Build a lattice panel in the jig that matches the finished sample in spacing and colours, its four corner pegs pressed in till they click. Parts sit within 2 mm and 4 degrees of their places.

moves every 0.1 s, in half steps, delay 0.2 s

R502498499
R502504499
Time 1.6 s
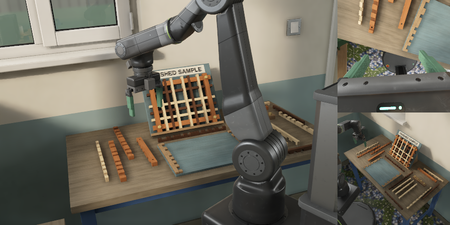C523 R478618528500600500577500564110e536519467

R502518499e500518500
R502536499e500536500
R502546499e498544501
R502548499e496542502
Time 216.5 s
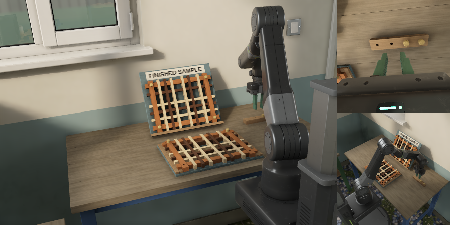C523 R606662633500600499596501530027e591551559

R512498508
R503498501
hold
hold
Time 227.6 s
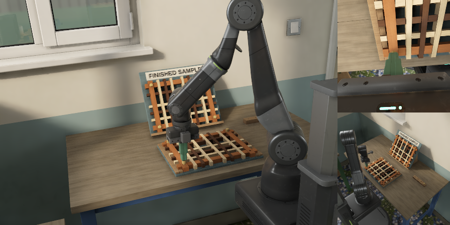C523 R509668527500600500596500530000e557535500

R503514501
R504518500
R503518501
R503516501
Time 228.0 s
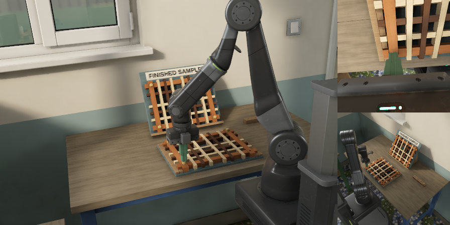C523 R509669527500600500596500530000e556535500

R503514501
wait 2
R503504501
R503492501
R510474509
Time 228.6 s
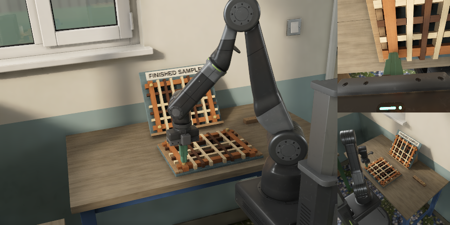C523 R509669527500600500596500530000e556535501

R521460519500500500527
R540466537
R555480557
R574488575
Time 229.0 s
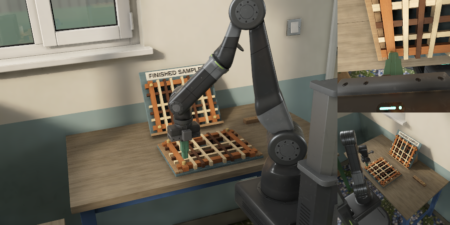C523 R512664529500600500595500530000e563533501

R589492588
R598498595
R599502596
R598502599
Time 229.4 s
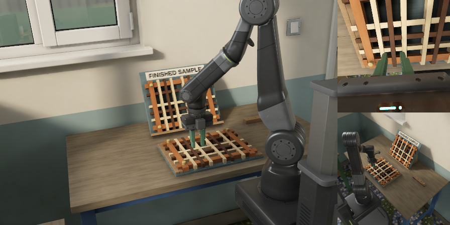C523 R528662546500600499596501530027e571532506

R595500603
R596500604
R598500604
R597500602
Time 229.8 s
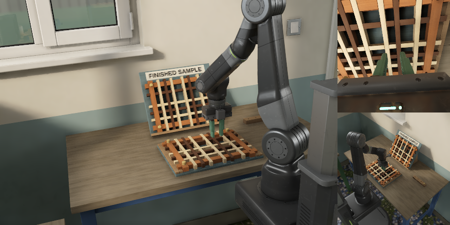C523 R549662567499600499596501530027e574533515

R598498599
R599500596
R597502597
R595502598
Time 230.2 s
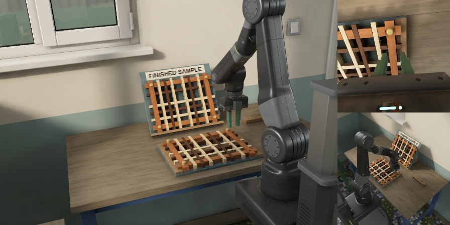C523 R570662589499600499596501530027e579536528

R595500598
R595498598
R595498598
R595496598
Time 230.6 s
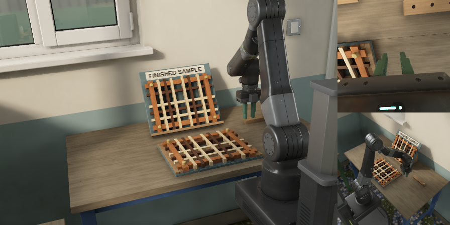C523 R591662610499600499596501530027e585542544

R594496594
R584496581
R568498566
R545500548
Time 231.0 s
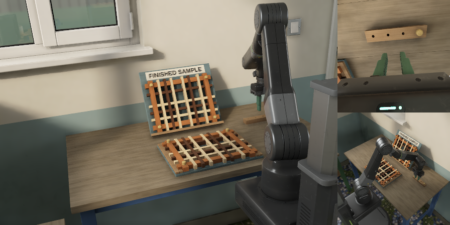C523 R611661630500600499596501530027e594551558

R525500528
R510500513
hold
R499498498
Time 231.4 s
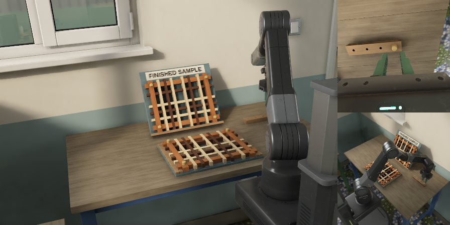C523 R620662640500600500596500530027e597555564

hold
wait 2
R497498497
R496498495
R496498495
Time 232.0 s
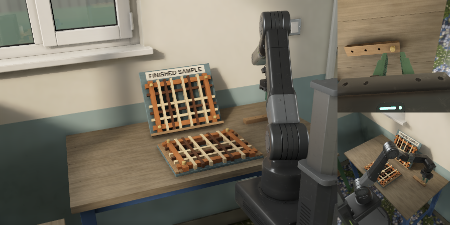C523 R620662640500600500596500530027e597555563

hold
hold
hold
R499506498
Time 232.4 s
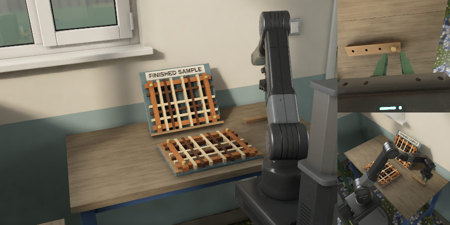C523 R620662639500600500596500530027e597555563

R499514498
R499526498
R499536498
R499538498
R499532498
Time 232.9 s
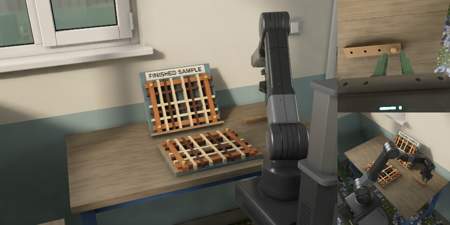C523 R620666639500600500596500530027e597557566

R499524498
R499516498
hold
R499500498
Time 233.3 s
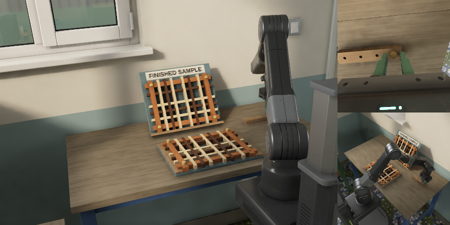C523 R620673640500600500596500530027e597559568

R499498498500500500473
hold
hold
R499500498
hold
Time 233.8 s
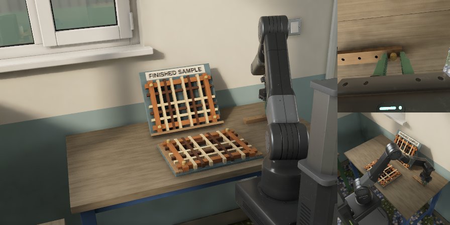C523 R620673640500600500596500530017e597560568

hold
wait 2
R497490499
R497480497
R497460493
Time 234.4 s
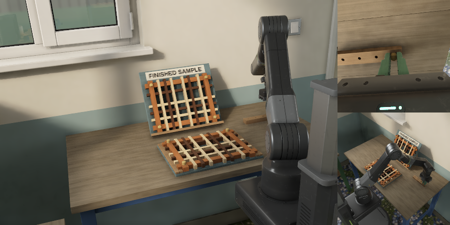C523 R620673640500600500596500530013e597559568

R496446486
R485446470
R473456448
R460472424
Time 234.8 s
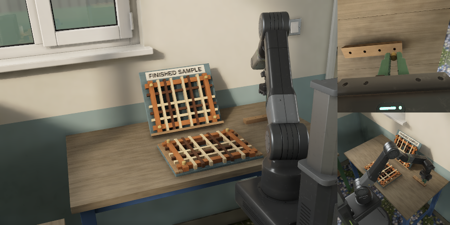C523 R618664637500600500596500530013e596554562

R450486406
R444496391
R444500382
R443500379
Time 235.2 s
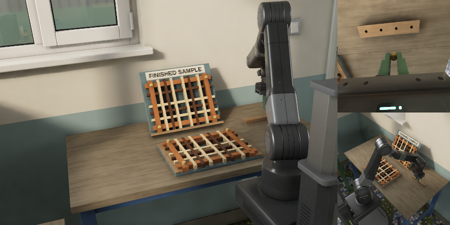C523 R608660618500600500596500530013e591543547

R443498379
R445498378
R446498377
R445498378
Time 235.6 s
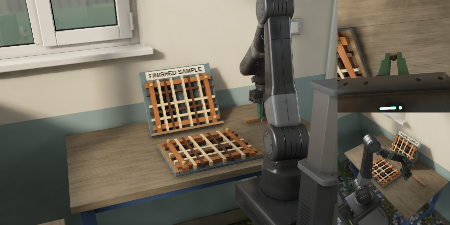C523 R596660592500600500596499530013e587535528

R443500381
R444502382
R446506386
R453514403
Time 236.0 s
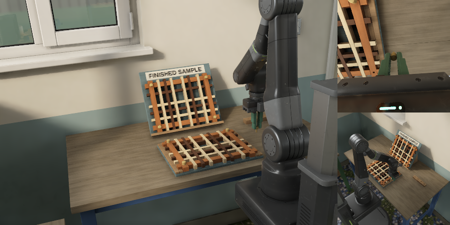C523 R584660566501600500596499530013e586530507

R462520423
R474522450
R485522470
R493516488
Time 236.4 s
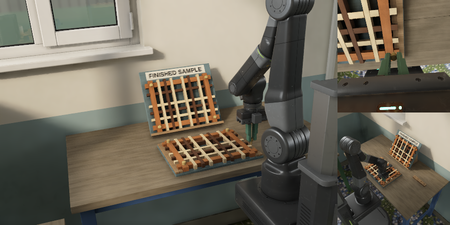C523 R576664548501600500595499530013e588529498

R497510497
hold
hold
hold
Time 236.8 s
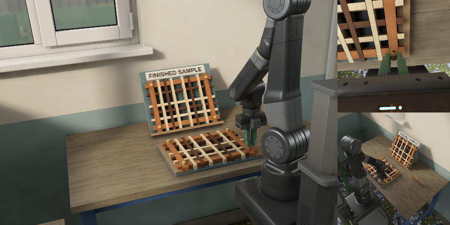C523 R575667547500600500596500530013e587529500

hold
R501500502
hold
R501500502
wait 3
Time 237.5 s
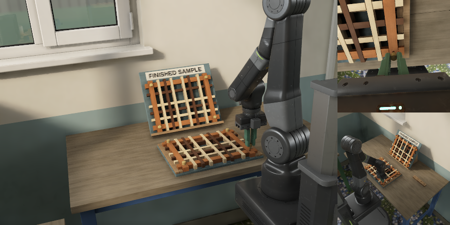C523 R575667547500600500596500530013e586529500

R502504499
R501508497
R499510498
R500510500
R500510500
R500510500
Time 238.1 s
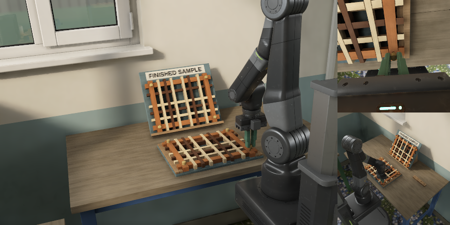C523 R575669547500600500596500530013e585530503

R500512500
R502512499
hold
R500500500
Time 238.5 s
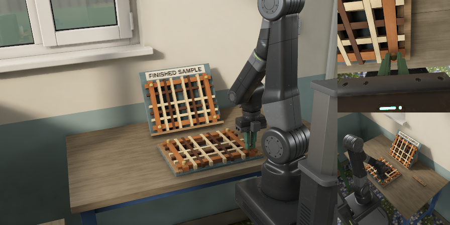C523 R575670547500600500596500530013e583530505

hold
hold
hold
hold
hold
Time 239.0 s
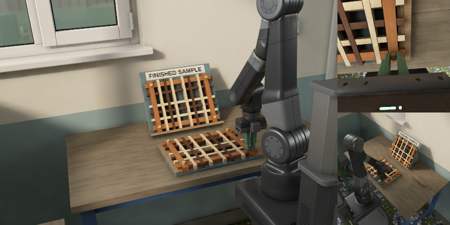C523 R575670547500600500596500530013e583530505

R500500500500500500514
R500500500500500500508
hold
hold
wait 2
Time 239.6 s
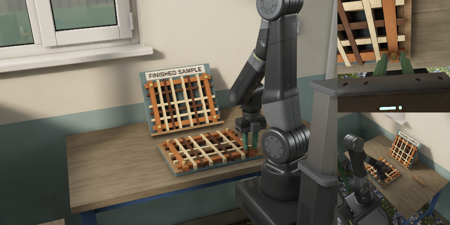C523 R575670547500600500596500530021e583530505

R500498500
R500492500
R500486500
R502484499
R501486497
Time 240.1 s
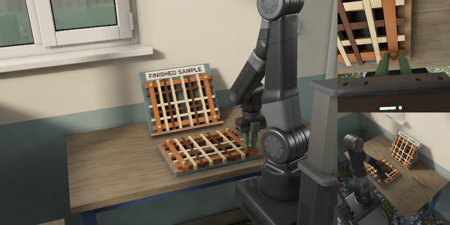C523 R575669547500600500596500530021e585530503

R500492500
hold
R500500500
R500500500500500500479
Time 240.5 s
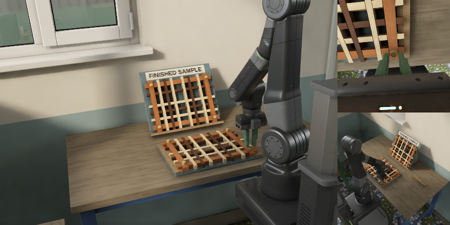C523 R575667547500600500596500530021e586529500

hold
hold
hold
hold
hold
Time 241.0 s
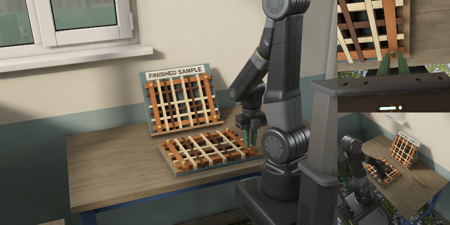C523 R575667547500600500596500530000e586529500

hold
R500502500
R500506500
R500508500
R500508500
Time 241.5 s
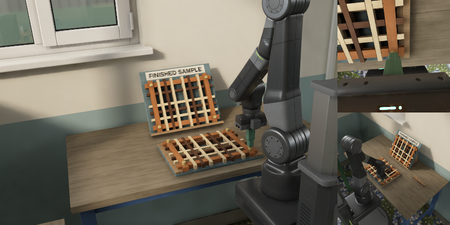C523 R575668547500600500596500530000e586529501

R500508500
R500512500
R500516500
R499516498
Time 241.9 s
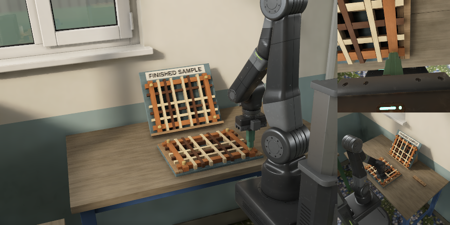C523 R575668547500600500596500530000e585529503

R499516498
R500514500
hold
hold
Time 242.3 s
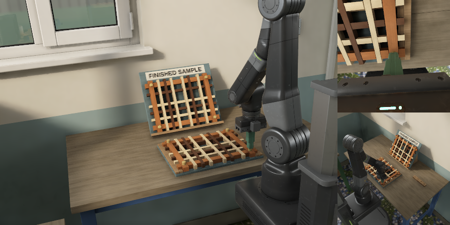C523 R575670547500600500595500530000e584530504

R502502499
R499488498
R491458500
R481430502500500500540
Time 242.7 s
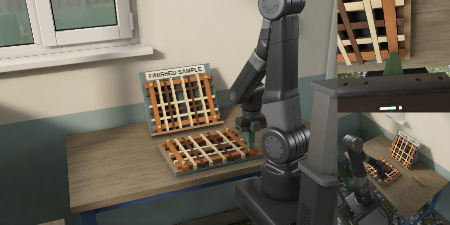C523 R575669547500600500596500530000e585530502

R460414504500500500540
R441412504500498500540
R433416505500498500540
R437424506500500500540
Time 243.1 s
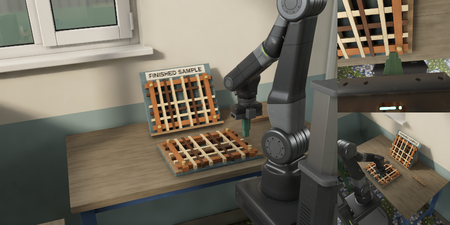C523 R567652547500600500595500530001e596529487

R455442507498500501540
R476464506498500501540
R491482504498500501540
R496494502500500500529
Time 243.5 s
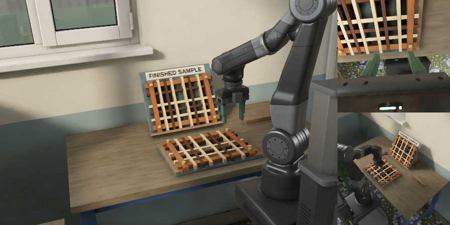C523 R557639549500600500595500530081e600530485

hold
hold
hold
hold
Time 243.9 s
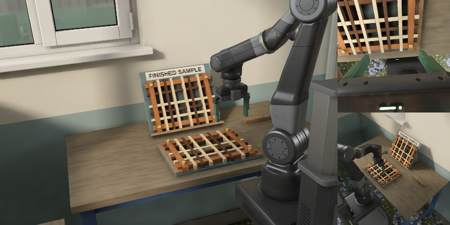C523 R557638549501600500595500530110e600530485

hold
hold
hold
hold
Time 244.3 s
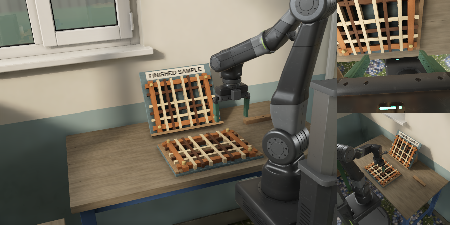C523 R557638549500600500595500530110e600530485

hold
hold
hold
hold
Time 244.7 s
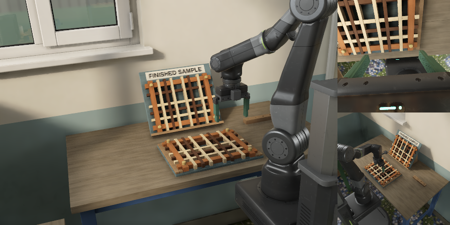C523 R557638549500600500595500530110e600530485

done
